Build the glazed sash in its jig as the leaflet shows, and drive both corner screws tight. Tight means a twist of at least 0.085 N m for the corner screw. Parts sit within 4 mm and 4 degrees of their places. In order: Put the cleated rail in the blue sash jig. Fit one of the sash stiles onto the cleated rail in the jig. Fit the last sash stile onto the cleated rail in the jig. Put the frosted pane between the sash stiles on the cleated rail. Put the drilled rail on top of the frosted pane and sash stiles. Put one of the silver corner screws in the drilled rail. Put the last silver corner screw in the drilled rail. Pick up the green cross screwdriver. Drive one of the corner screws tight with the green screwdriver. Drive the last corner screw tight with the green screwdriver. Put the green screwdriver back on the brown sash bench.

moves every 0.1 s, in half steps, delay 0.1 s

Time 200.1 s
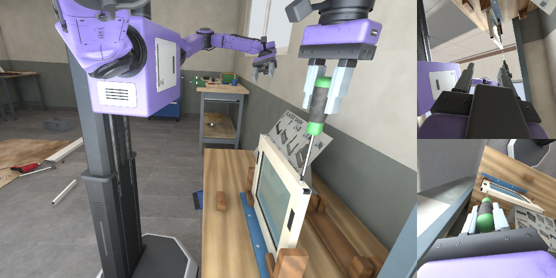C521 R550518338499600499456501590030e476477303 L554516466478552417584467457055e492475548

R500510498500666500500e492468508
R500510498500666500500e492468508
R501512496500666500500e489468510
R501510496500666500500e491466512
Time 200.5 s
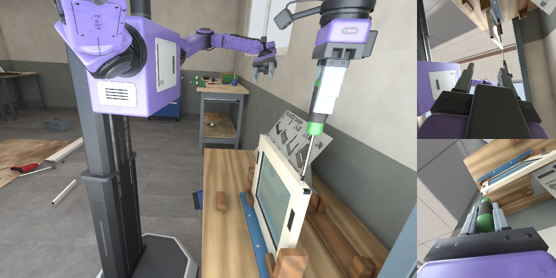C521 R550518339499600500537501593030e475472304 L554516466478552417584466457055e492475548

R501510496500666500500e489466512
R499510496500666500500e488464514
R499510496500656500500e488466514
R501508494
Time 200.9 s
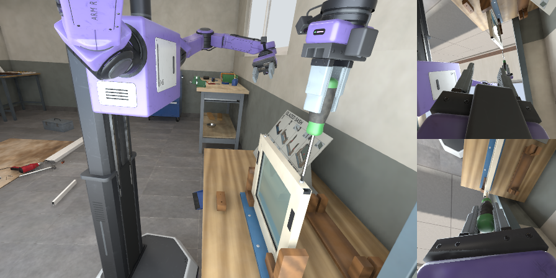C521 R551518338499600501594500535030e473467306 L554516466478552417584467457055e492475548

R501506494500550500500
R501496494500496502500
R501486496500460502500
R503484497500422500500e507512496
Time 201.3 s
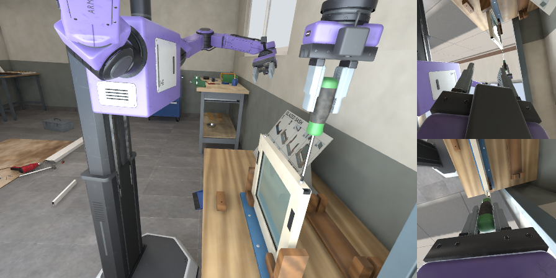C521 R551518338500600502600500494030e472464307 L555516466478552417584467457055e492475548

R502484500498386500500e509524490
R500490502498360500500e512534486
R500496502500344500500e512536486
R500498500500340500500
